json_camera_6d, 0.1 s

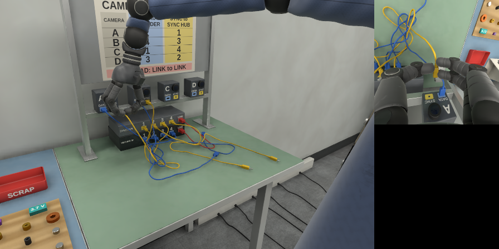R -227 -35 856, -24 94 25, -75 -2 -66, 3, tips 0 -16 158, 15 8 160, -15 13 160. Base. Camera 1296, 2 -93 -38
{"arm": {"position": [-0.227, -0.035, 0.856], "rotation": [0.617, 0.342, -0.709, -0.750, -0.017, -0.661], "gripper": 0.003, "thumb": [0.000, -0.016, 0.158], "index": [0.015, 0.008, 0.160], "middle": [-0.015, 0.013, 0.160]}, "base": [0.000, 0.000, 0.000]}

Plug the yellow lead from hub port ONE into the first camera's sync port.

{"arm": {"position": [-0.240, -0.041, 0.880], "rotation": [0.546, 0.361, -0.756, -0.798, -0.052, -0.600], "gripper": 0.000, "thumb": [0.000, -0.001, 0.149], "index": [0.015, -0.005, 0.153], "middle": [-0.015, 0.000, 0.152]}, "base": [0.000, 0.000, -0.001]}
